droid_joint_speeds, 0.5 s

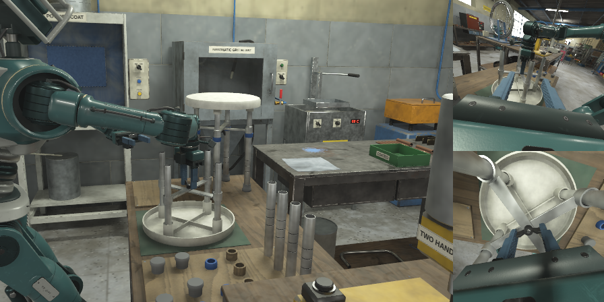R joints 77 31 -90 85 -101 83 50, 505 -139 153, 0 0 -100, 8 -100 0, 45. L joints 69 59 -102 91 12 54 -127, 458 143 250, 12 -99 0, -99 -12 0, 56. Torso joints 401. Base. Camera -176 -1268 607, 58 78 -25, 81 -59 2

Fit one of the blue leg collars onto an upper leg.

[0.00, 0.00, 0.00, 0.00, 0.00, 0.00, 0.00, 0.46, 0.00, 0.00, 0.00, 0.00, 0.00, 0.00, 0.00, 0.49, 0.000, 0.000, 0.000, 0.000]
